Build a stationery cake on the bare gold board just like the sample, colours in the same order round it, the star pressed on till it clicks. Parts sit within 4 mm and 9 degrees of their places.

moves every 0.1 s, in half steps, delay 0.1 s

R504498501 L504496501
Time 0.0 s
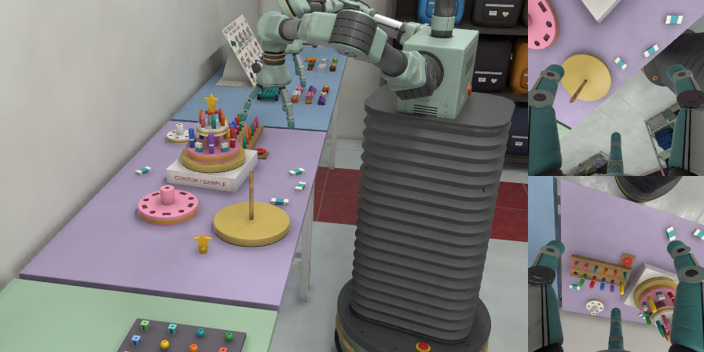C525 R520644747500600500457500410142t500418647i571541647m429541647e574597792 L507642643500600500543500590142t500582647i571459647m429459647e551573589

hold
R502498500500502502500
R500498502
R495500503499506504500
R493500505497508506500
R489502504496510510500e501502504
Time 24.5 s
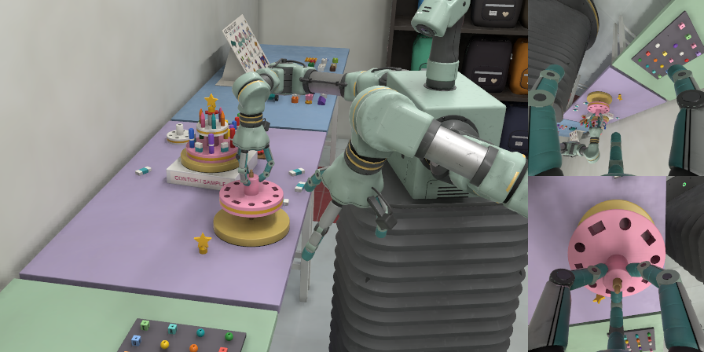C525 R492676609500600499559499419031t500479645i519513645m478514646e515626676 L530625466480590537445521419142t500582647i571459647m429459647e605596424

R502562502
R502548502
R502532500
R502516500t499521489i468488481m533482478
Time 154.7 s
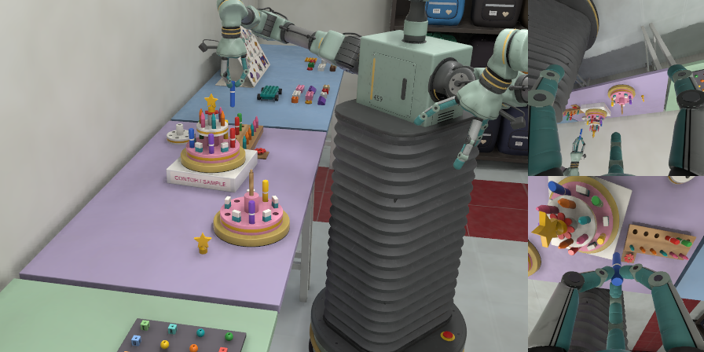C525 R474638711500600501551499586011t500489646i512507646m486507645e498602772 L604625557463591521497521402142t500582647i571459647m429459647e689596561

R509488319
R507496319
R507500319
R507500319
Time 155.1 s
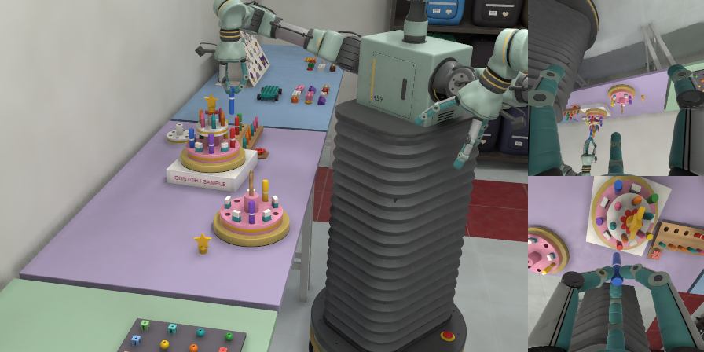C525 R475637676500600501551499586011t500489646i512507646m487507645e486595746 L604625557463591521497521402142t500582647i571459647m429459647e689596561

R507500319
R506504321
R504524320
R504552320
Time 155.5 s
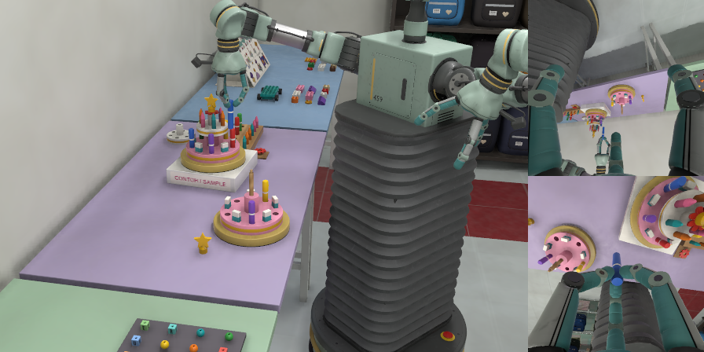C525 R476638649501600501551499586011t500489646i512507646m487507645e482593717 L604625557463591521497521402142t500582647i571459647m429459647e690596561

R502592320
R504624322
R503646332
R502648350
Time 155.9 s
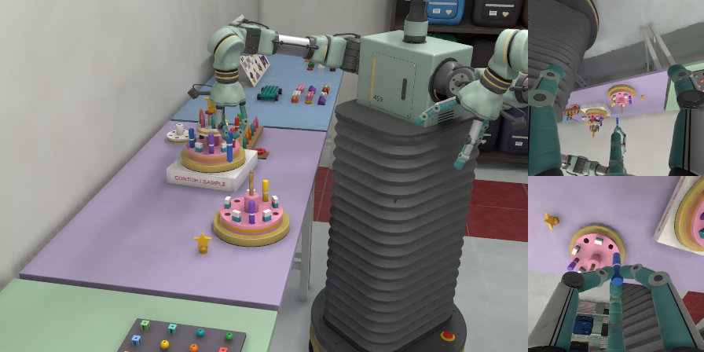C525 R477655618501600501551498586011t500489646i512507646m487507645e486603687 L604625557463591521497521402142t500582647i571459647m429459647e690596561

R501624391
R501590431
R498548471
R497520493
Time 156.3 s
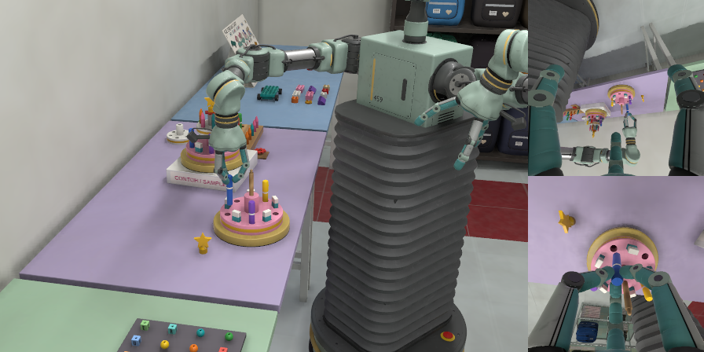C525 R477673603501600501551499586011t500489646i512507646m487507645e492614672 L604625557463590521497521402142t500582647i571459647m429459647e690596561

hold
R497500504i485489490m516493491
hold
hold
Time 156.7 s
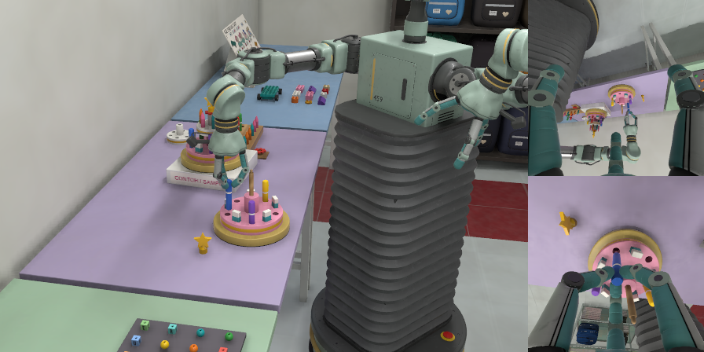C525 R477674602500600500551500586011t500489646i512507646m487508645e492615671 L604625557463590521496521402142t500582647i571459647m429459647e690596561

R496496501
R491498503
R491504503
R495514503
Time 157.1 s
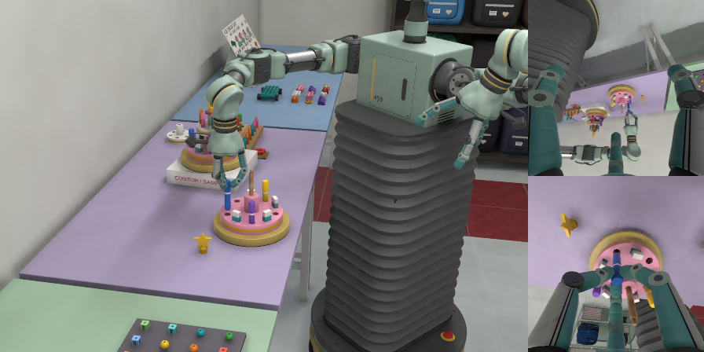C525 R476674602500600500551500586011t500489646i512507646m487508645e493615671 L604625557463590521496521402142t500582647i571459647m429459647e690596561

R499520504
R501520504
R501524504
R501528504
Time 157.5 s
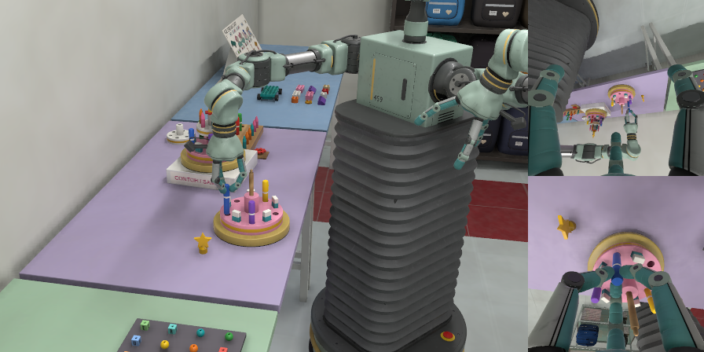C525 R476678602500600500551500586011t500489646i512507646m487508645e493617671 L604625557463590521496521402142t500582647i571459647m429459647e690596561

R501532504
R502530502
R502520502
hold
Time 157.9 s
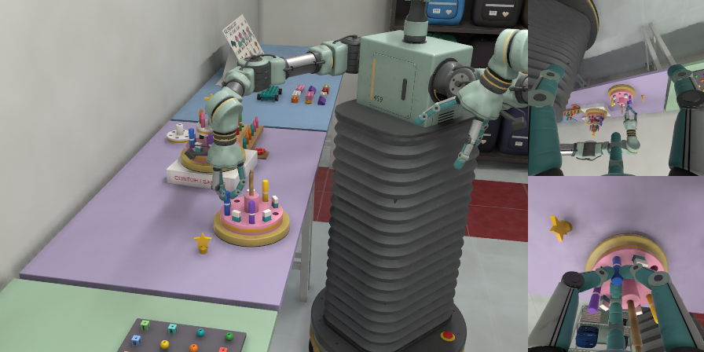C525 R476683602500600500551499586011t500489646i512507646m487508645e493620671 L604625557463590521496521402142t500582647i571459647m429459647e690596561

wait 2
Rt500506497i492494496m508496496
Rt500501500i499500500m501500500
Rt500498500i501501500m499501500
Rt500497500i502501500m498501500
Rt500496500i503501500m497502500
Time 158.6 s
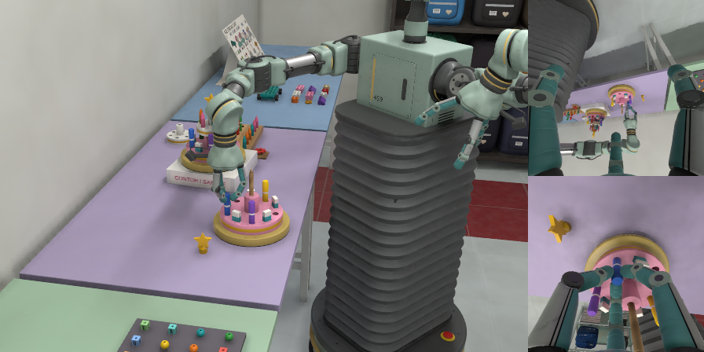C525 R476684602500600500551500586016t500486646i514508646m485509646e493621671 L604625557463590521496521402142t500582647i571459647m429459647e690596561

Rt500492500i506503500m494504500
Rt500493500i505503500
Rt500495500m498501501
hold
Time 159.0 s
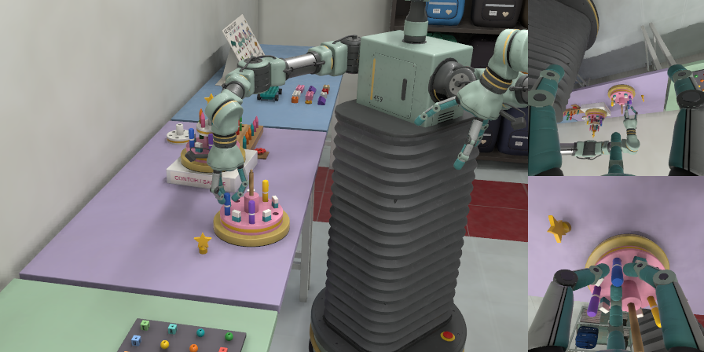C525 R476684602500600500551500586029t500478646i520511646m480512646e493621671 L604625557463590521496521402142t500582647i571459647m429459647e690596561

Rt500499500
R499486504m500499500
R499468504m499500500
R499432520t500499500i501501500m499501500e490470513
R501394545m499501500e477446541
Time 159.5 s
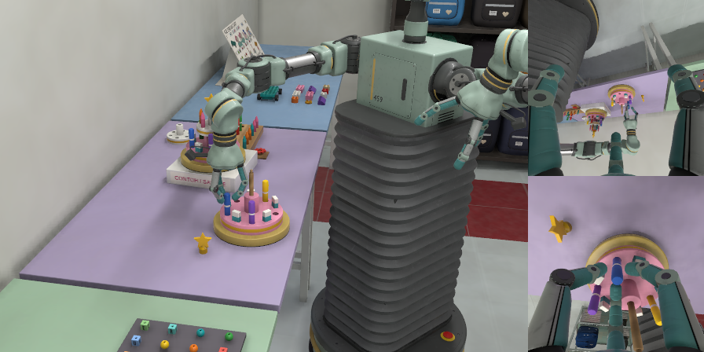C525 R476681602500600500551500586030t500477646i520511646m480511647e492618671 L604625557463590521496521402142t500582647i571459647m429459647e690596561

R501362585t500499500
R500346630
R500352664
R499374682
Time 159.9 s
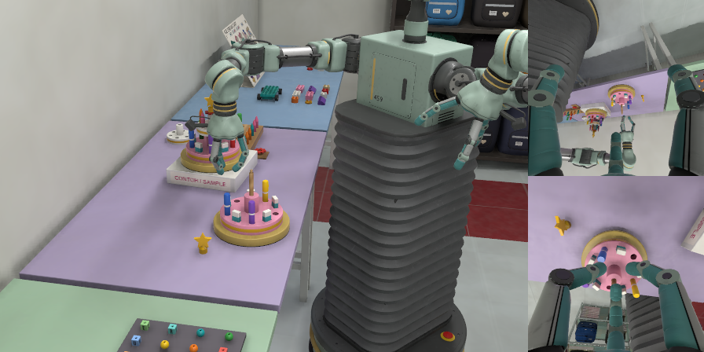C525 R475659616499600500551500586032t500476646i521512646m479512647e484604691 L604625557463590521496521402142t500582647i571459647m429459647e690596561

R502410689
R500450688
R500478688
R500494688
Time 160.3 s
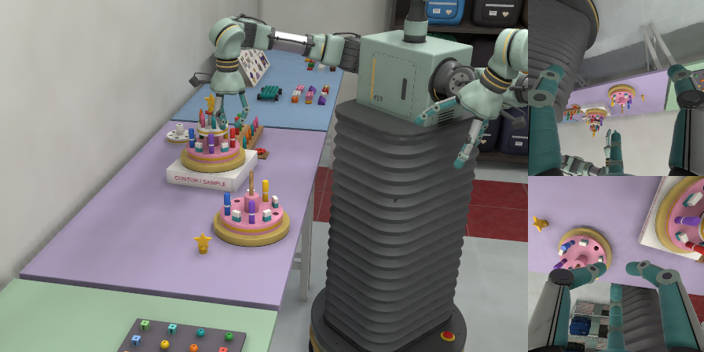C525 R475645651499600500551501586032t500476646i521512646m479512647e481598721 L604625557463590521496521402142t500582647i571459647m429459647e690596561

R500498688
R500498688
R500502688
R500506688
